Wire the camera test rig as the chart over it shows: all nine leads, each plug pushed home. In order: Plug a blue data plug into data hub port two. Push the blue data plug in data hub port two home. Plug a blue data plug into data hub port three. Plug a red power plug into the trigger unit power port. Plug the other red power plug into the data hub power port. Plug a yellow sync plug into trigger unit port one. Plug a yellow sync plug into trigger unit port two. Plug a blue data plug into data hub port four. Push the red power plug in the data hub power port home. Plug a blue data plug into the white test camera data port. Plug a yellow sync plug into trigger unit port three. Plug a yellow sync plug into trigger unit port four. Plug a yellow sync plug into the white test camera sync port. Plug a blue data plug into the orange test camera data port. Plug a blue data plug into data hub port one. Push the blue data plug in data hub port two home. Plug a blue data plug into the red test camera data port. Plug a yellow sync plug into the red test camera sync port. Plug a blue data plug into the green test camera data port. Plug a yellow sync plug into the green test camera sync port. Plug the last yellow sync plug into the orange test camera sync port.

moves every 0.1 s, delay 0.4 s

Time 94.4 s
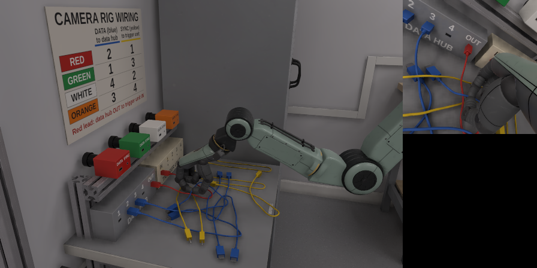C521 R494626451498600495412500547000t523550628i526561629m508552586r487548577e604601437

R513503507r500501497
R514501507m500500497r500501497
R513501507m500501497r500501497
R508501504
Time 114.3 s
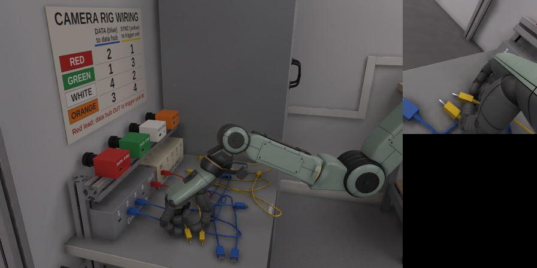C521 R491629408500599484403496474009t522536628i523577631m508552590r487548580e602599431

Ri500499500
Rt500504500i500496500
Ri501495500
Ri501495500
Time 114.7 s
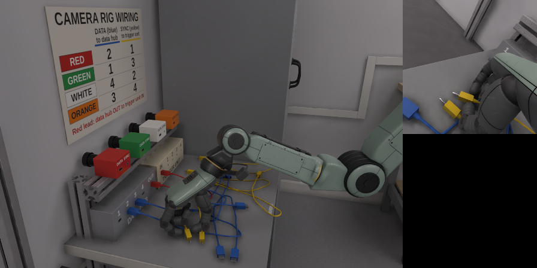C521 R491629408500599484403496474009t522536628i523577631m508552590r487548580e602599432

Rt500502500i501495500
Ri500495500
Rt500502500i500495500
Rt500499500i500499500
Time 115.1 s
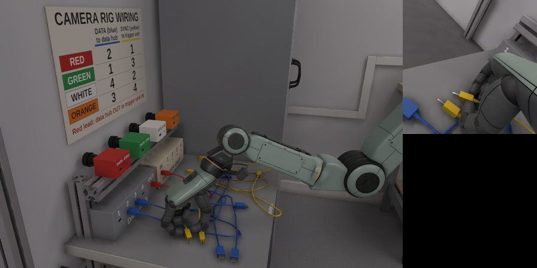C521 R491629408500599483403496474004t522539628i524573631m508552590r487548580e602599432

Rt500504498i501495497m500500498r500500498
Rt501509496i502491495m500499496r500500496
Rt501511495i502489494
Rm500500496r500500496
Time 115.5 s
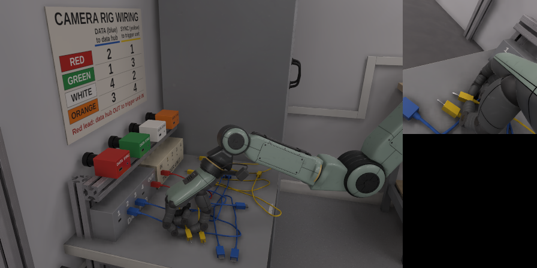C521 R491629408500599483403496474001t522540629i524568631m508552590r487548580e602599432

Rm500500496r500500497
Ri502490495m500500496r500500497
Rm500500496r500500497
Rt501510496m500500496r500501497
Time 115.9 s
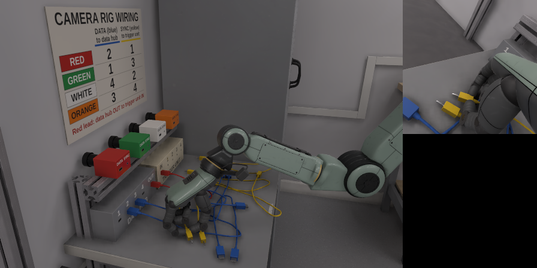C521 R491629408500599483403496474000t522541628i525567630m508552586r487548576e602599432

R500499500
R500495500t501511496m500500497r500501497
R500489500
R500483500500502500500m500501498r500501497
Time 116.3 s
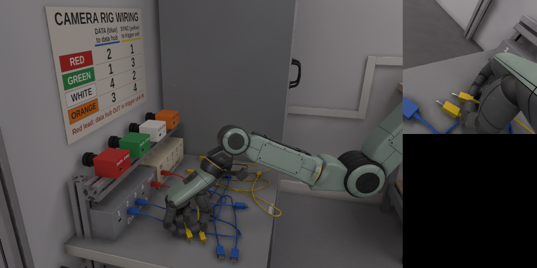C521 R491629408500599483403496474000t522541628i525567631m508552581r487548572e602599432

R500478501500504500500
R500475504500508500500
R499474507500512500500i502489494m500501499r499502499
R500478510500515500500
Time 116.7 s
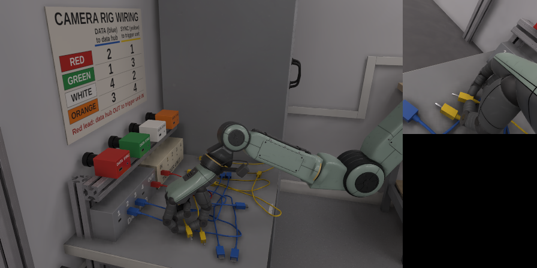C521 R491626408500599483403496475000t522542629i525567631m508552578r487550569e601599432

R501484513500517500500
R502490516500517500500
R502494518500517500500
R502495519500518499500
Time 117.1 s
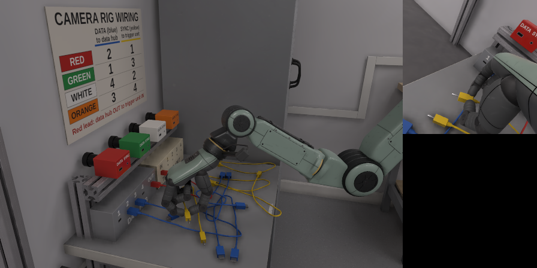C521 R491615411497599483401495490000t522542629i525567631m508553576r486551567e600598431

R502495519501518500500
R502495519501518500500
R502495519500518500500
R502495519501517500500
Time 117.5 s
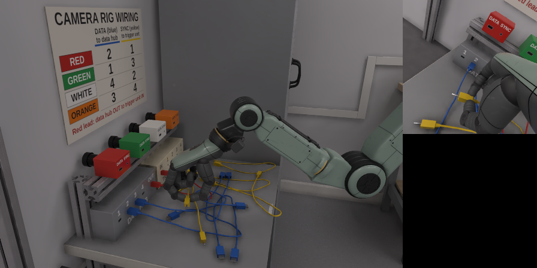C521 R492611418493598484401495517000t522542629i524567631m508554576r486552567e601599430

R503497519501517499500
R504499519500518499500
R504501519500518500500
R505501519501517500500
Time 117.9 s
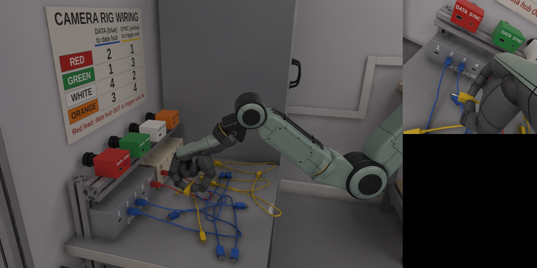C521 R492609427488598487410495543000t522542629i524567631m508554576r486552567e602599429

R505501519501517499500
R504501519501518500500
R505502519501518500500
R505502518500517499500
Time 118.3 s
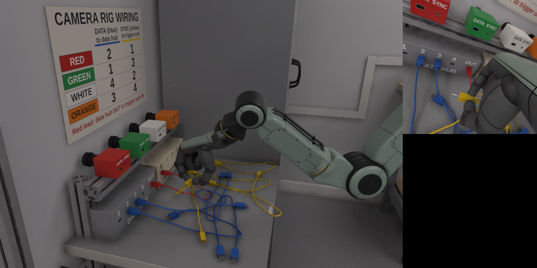C521 R494608436486598490425496566000t522542629i524567631m508554576r486552567e601599429

R504501518500517499500
R503500513501512500500
hold
hold
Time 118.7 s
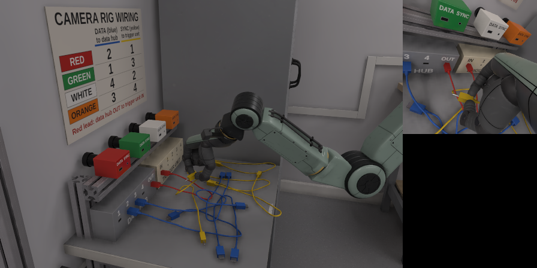C521 R496609444484599495446496584000t522542629i524567631m508554576r486552567e600598429

R497501508499507501500
R495503517497514504500
R494504521497516505500
R494503520497517505500
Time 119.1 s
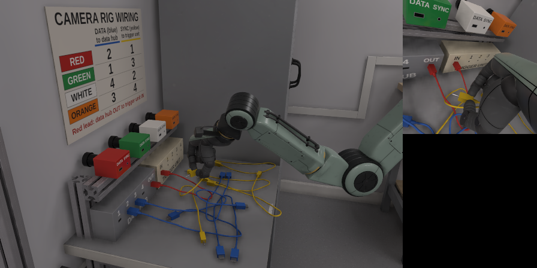C521 R497609449483599497458495591000t522542629i524567631m508554576r486552567e599597429

R494502519497517505500
R494503519497516504500
R494505520497516504500
R494506520496516505500
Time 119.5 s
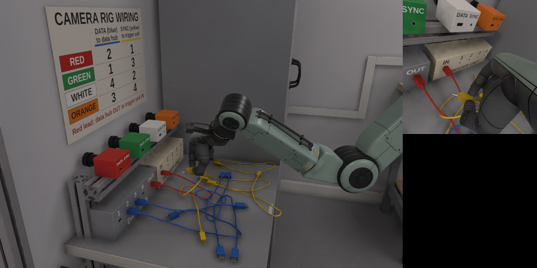C521 R494611456477597497478497597000t522542629i524567631m508554576r486552567e596595430

R495508520496516505500
R494508520496516505500
R494509519495516505500
R494509518495515505500
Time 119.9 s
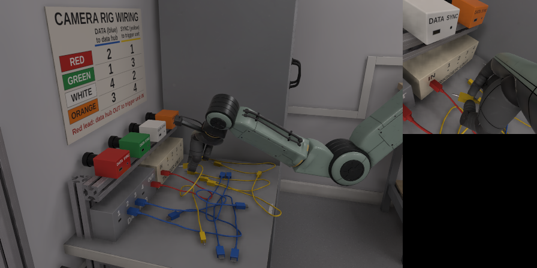C521 R491612465470595499503502600000t522542629i524567631m508554576r486552567e592591433

R493509515496512504500
R491509512498508503500
R489510508499504502500
R489509505
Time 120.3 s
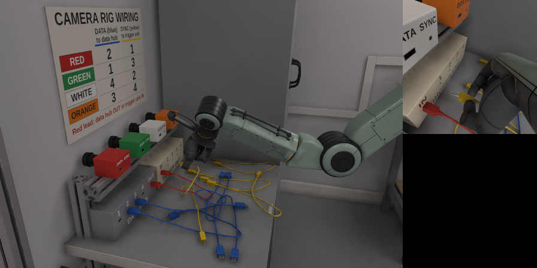C521 R488616474463593501528511596000t522542629i524567631m508554576r486552567e588587437

R493505502
R498501500500500500500
hold
hold
